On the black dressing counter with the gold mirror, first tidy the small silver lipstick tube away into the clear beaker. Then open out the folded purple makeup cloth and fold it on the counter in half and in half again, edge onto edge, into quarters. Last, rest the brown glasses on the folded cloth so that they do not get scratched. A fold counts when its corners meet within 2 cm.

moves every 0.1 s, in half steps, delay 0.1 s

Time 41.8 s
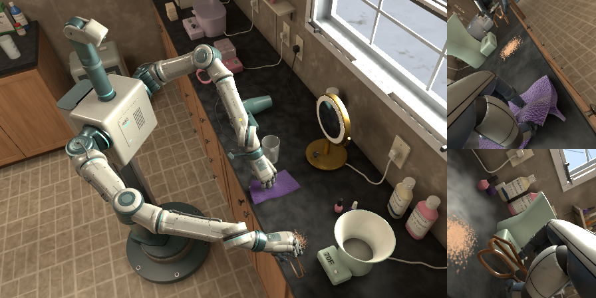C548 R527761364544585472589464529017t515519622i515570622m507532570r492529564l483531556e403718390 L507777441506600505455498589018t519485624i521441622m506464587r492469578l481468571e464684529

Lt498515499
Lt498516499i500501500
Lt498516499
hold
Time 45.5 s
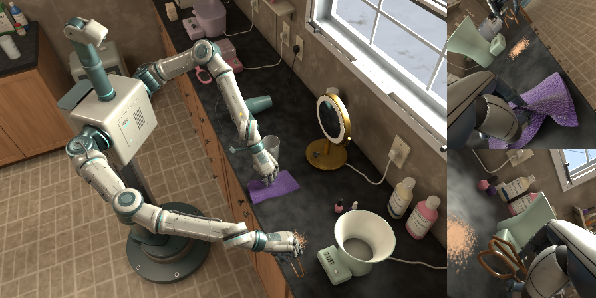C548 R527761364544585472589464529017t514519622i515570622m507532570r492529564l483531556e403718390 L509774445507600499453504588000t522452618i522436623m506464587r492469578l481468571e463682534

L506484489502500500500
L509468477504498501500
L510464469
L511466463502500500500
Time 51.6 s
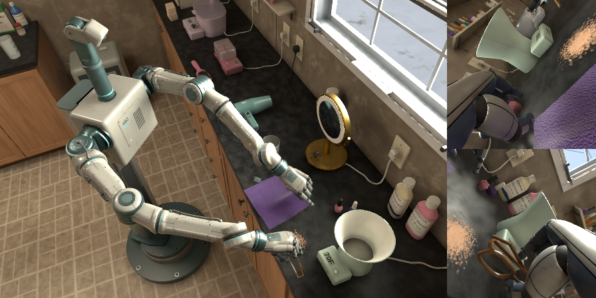C548 R527761364544585472589464529017t515519622i515569622m507532570r492529564l483531556e403718390 L543774421543590499441528576007t521457621i521408622m506464587r492469578l481468571e455699497

L502520498
L500518500
L502510500
hold
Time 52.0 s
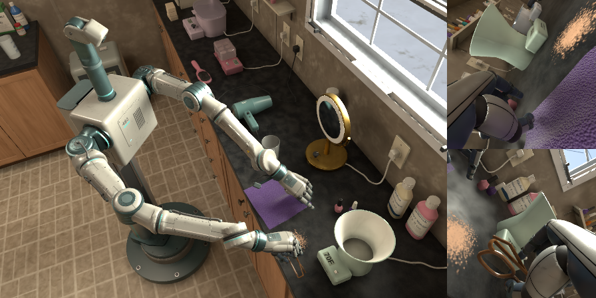C548 R527761364544585472589464529017t515519622i515569622m507532570r492529564l483531556e403718390 L543777421544590500442529576007t521457621i521408622m506464587r492469578l481468571e453702494

hold
hold
L500502500
L500504500
hold
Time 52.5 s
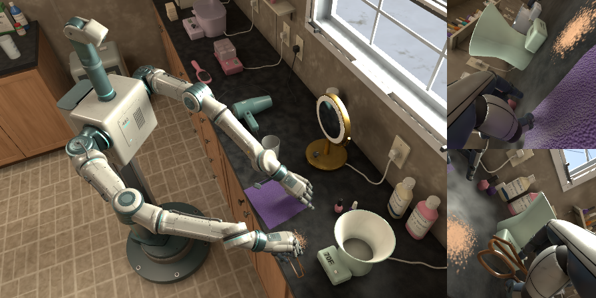C548 R527761364544585472589464529017t515519622i515569622m507532570r492529564l483531556e403718390 L543778421544590500442529576007t521457621i521408622m506464587r492469578l481468571e453702494

hold
hold
L500500488
L503500478
L506500475
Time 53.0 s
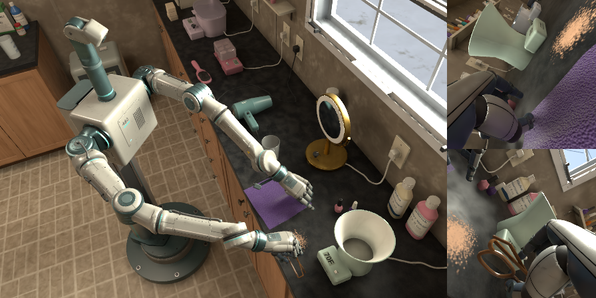C548 R527761364544585472589464529017t515519622i515569622m507532570r492529564l483531556e403718390 L543778419544590500442529576007t521457621i521408622m506464587r492469578l481468571e454706495

L507500479
L506492485
L504480488
L501464492
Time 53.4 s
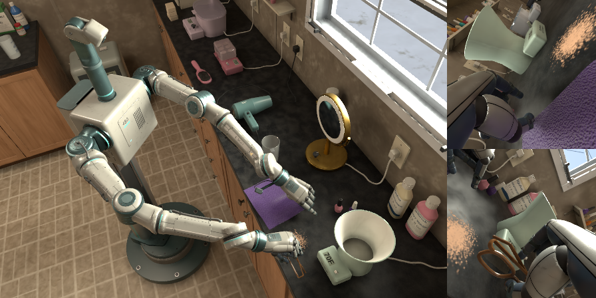C548 R527761364544585472589464529017t515519622i515569622m507532570r492529564l483531556e403718390 L544776415544590500442529576007t521457621i521408622m506464587r492469578l481468571e454712495

L501458496
L500470500
Rt502511498
L500500500502500500500
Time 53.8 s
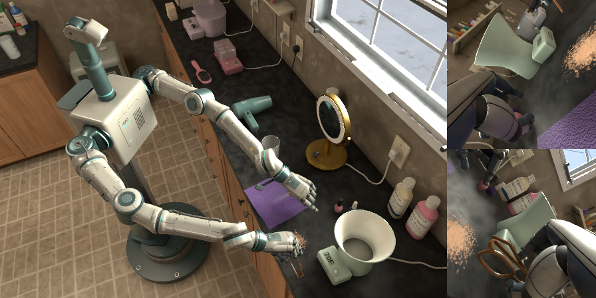C548 R527761364544585472589464529017t515519622i515569622m507532570r492529564l483531556e403718390 L544770414545590500442529576007t521457621i521408622m506464587r492469578l481468571e455708496

hold
L500500500
L498500502
L493508519
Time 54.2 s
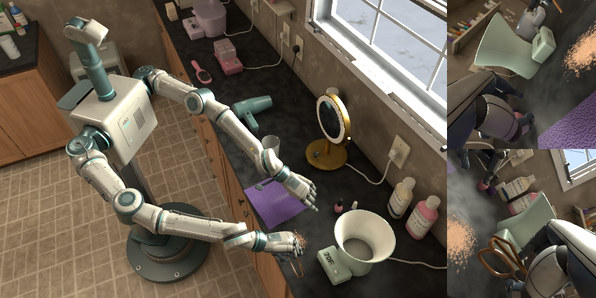C548 R527761364544585472589464529017t516519622i515569622m507532570r492529564l483531556e403718390 L545770415544590501442528576007t521457621i521408622m506464587r492469578l481468571e455708496

L489518537
L493524535
L495526520e495492493
L497530506e500512498
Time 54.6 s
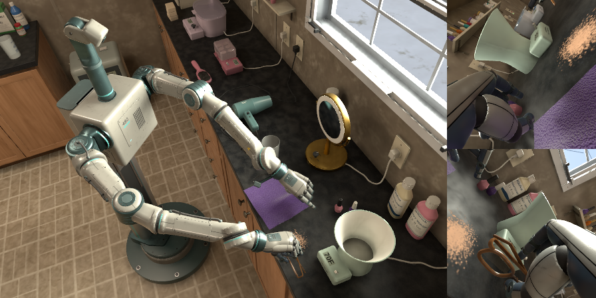C548 R527761364544585472589464529017t516519622i515569622m507532570r492529564l483531556e403718390 L543774421545589501442528576007t521457621i521408622m506464587r492469578l481468571e454700495

L500528502e502518500
L500518500e502514502
hold
hold
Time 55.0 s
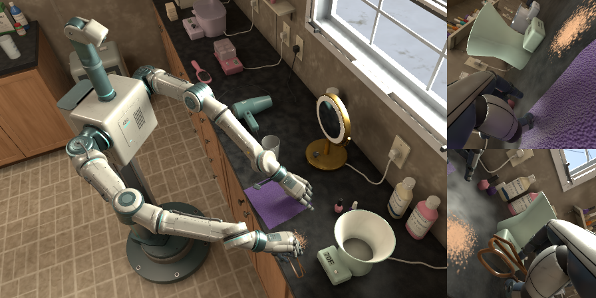C548 R527761364544585472589464529017t516519622i515569622m507532570r492529564l483531556e403718390 L543778421544590501442528576006t521457620i521408622m506464587r492469578l481468571e454703495

L500502500
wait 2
L500504500
Rt499511498
L500504500
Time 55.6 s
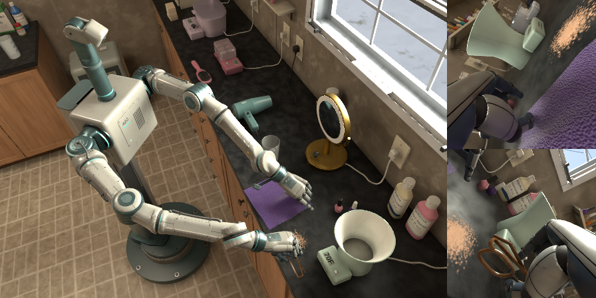C548 R527761364544585472589464529017t516519622i515569622m507532570r492529564l483531556e403718390 L543779421544590501442528576005t521456620i521408622m506464587r492469578l481468571e454703495

hold
hold
L502504486
L505504477
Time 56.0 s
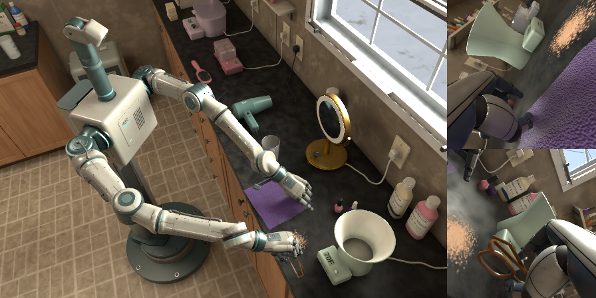C548 R527761364544585472589464529017t514519622i515570622m507532570r492529564l483531556e403718390 L543779421545590501442528576005t521456620i521408622m506464587r492469578l481468571e454704495

L508504473
L509502479
L506490487
Rt502511498 L503474492
